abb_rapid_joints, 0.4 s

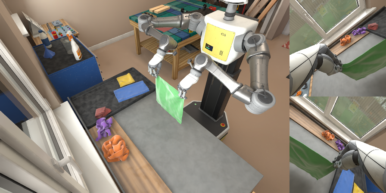R joints 77 59 -76 135 50 -86 95, 577 -119 324, 0 0 -100, 100 1 0, 0, tips 17 44 136, 26 53 135, 6 51 135, -11 52 131. L joints 58 50 -51 135 44 -102 82, 574 137 324, 0 0 -100, -100 -1 0, 0, tips 17 -43 135, 26 -54 136, 7 -54 136, -11 -51 132. Torso joints 793. Base. Camera 1138 607 1061, -37 -59 -72, -81 59 -7
T_ROB_R: MoveAbsJ [77.4,58.7,-75.6,135.1,49.6,-85.7,95.1], vmax, fine, tool0;
T_ROB_R: g_MoveTo 0.0;
T_ROB_R: Set_thumb [17.4,44.2,135.6];
T_ROB_R: Set_index [25.8,52.9,135.3];
T_ROB_R: Set_middle [6.1,51.2,135.4];
T_ROB_R: Set_ring [-11.0,51.6,131.0];
T_ROB_L: MoveAbsJ [57.7,50.1,-51.5,135.1,44.3,-102.4,82.0], vmax, fine, tool0;
T_ROB_L: g_MoveTo 0.0;
T_ROB_L: Set_thumb [17.1,-42.6,135.2];
T_ROB_L: Set_index [26.5,-53.8,135.7];
T_ROB_L: Set_middle [6.9,-53.8,136.0];
T_ROB_L: Set_ring [-11.2,-51.4,131.5];
Set_torso [792.6];
Set_base [0.0,0.0,0.0];

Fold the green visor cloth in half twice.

T_ROB_R: MoveAbsJ [77.4,58.7,-75.6,135.2,49.6,-85.7,95.2], vmax, fine, tool0;
T_ROB_R: Set_thumb [20.2,69.5,125.8];
T_ROB_R: Set_index [22.1,40.9,130.6];
T_ROB_R: Set_middle [6.3,45.3,132.5];
T_ROB_L: MoveAbsJ [57.7,50.1,-51.4,135.3,44.3,-102.5,82.1], vmax, fine, tool0;
T_ROB_L: Set_thumb [20.0,-66.7,125.7];
T_ROB_L: Set_index [21.5,-39.8,129.6];
T_ROB_L: Set_middle [6.3,-47.8,132.2];
Set_base [-0.1,0.0,0.0];
